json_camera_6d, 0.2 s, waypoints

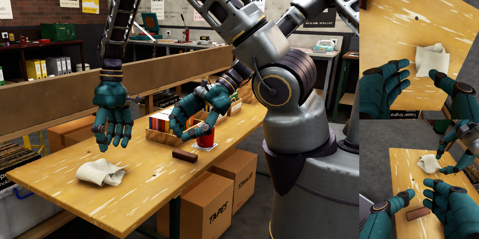R 11 45 1190, -69 72 -12, -62 -50 60, 25, tips 0 -28 232, 37 25 235, 0 25 234, -37 25 235. L -265 86 1181, -6 98 17, -30 15 -94, 59, tips 0 45 232, 37 -42 235, 0 -43 235, -37 -42 234. Camera 580, 1 -94 -33
{"right": {"position": [0.011, 0.045, 1.190], "rotation": [-0.373, -0.489, -0.788, -0.622, -0.498, 0.604], "gripper": 0.025, "thumb": [0.000, -0.028, 0.232], "index": [0.037, 0.025, 0.235], "middle": [0.000, 0.025, 0.234], "ring": [-0.037, 0.025, 0.235]}, "left": {"position": [-0.265, 0.086, 1.181], "rotation": [0.951, 0.105, -0.292, -0.305, 0.146, -0.941], "gripper": 0.059, "thumb": [0.000, 0.045, 0.232], "index": [0.037, -0.042, 0.235], "middle": [0.000, -0.043, 0.235], "ring": [-0.037, -0.042, 0.234]}}

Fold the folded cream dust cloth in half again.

{"right": {"position": [0.011, 0.045, 1.190], "rotation": [-0.376, -0.491, -0.786, -0.626, -0.490, 0.606], "gripper": 0.025, "thumb": [0.000, -0.028, 0.232], "index": [0.037, 0.026, 0.235], "middle": [0.000, 0.026, 0.234], "ring": [-0.037, 0.024, 0.235]}, "left": {"position": [-0.269, 0.083, 1.185], "rotation": [0.950, 0.117, -0.288, -0.303, 0.142, -0.942], "gripper": 0.059, "thumb": [0.000, 0.045, 0.232], "index": [0.037, -0.042, 0.235], "middle": [0.000, -0.043, 0.234], "ring": [-0.037, -0.042, 0.235]}}
